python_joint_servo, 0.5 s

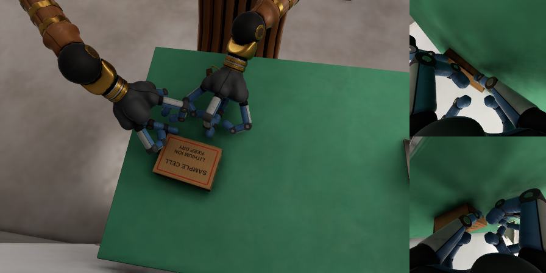R joints 71 54 -117 101 77 -48 -69, 560 -141 42, 9 59 -80, -20 80 57, 14, tips 0 1 178, 34 0 133, 0 35 132, -34 0 132. L joints -23 -17 -13 107 -26 -41 29, 547 -40 29, 77 -24 -60, -57 17 -80, 14, tips 0 0 178, 34 0 132, 0 -34 132, -34 0 132. Torso joints 518. Base. Camera 833 14 708, -37 -9 -93, -16 99 -3
right.servo_j([1.232, 0.951, -2.043, 1.766, 1.339, -0.837, -1.203])
right.gripper.move(0.014)
right.move_thumb(0.000, 0.001, 0.178)
right.move_index(0.034, 0.000, 0.133)
right.move_middle(0.000, 0.035, 0.132)
right.move_ring(-0.034, 0.000, 0.132)
left.servo_j([-0.402, -0.294, -0.222, 1.867, -0.457, -0.710, 0.507])
left.gripper.move(0.014)
left.move_thumb(0.000, 0.000, 0.178)
left.move_index(0.034, 0.000, 0.132)
left.move_middle(0.000, -0.034, 0.132)
left.move_ring(-0.034, 0.000, 0.132)
torso.move(0.518)
base.move(0.000, 0.000, 0.000)

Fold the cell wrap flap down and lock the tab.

right.servo_j([1.230, 0.950, -2.041, 1.763, 1.338, -0.835, -1.204])
right.gripper.move(0.020)
right.move_thumb(0.000, -0.006, 0.181)
right.move_index(0.034, 0.000, 0.132)
right.move_ring(-0.034, 0.000, 0.133)
left.servo_j([-0.403, -0.287, -0.223, 1.874, -0.450, -0.724, 0.499])
left.move_index(0.035, 0.000, 0.132)
